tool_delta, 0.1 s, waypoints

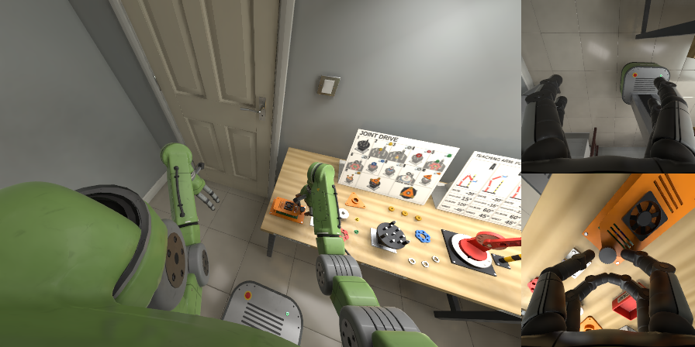R 212 737 379, 0 100 0, -46 0 89, 36, tips 19 -26 147, 18 26 147, -18 5 139, -18 -6 140. L -254 630 364, 0 100 0, 94 0 -35, 126, tips 18 74 147, 18 -74 147, -18 -74 147, -18 74 147. Base. Camera 795, 0 79 62, 100 0 0

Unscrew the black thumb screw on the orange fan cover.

R501491499500500555501t500499501i500500501m500485491r500515491 L500500500500500500500 B500500500
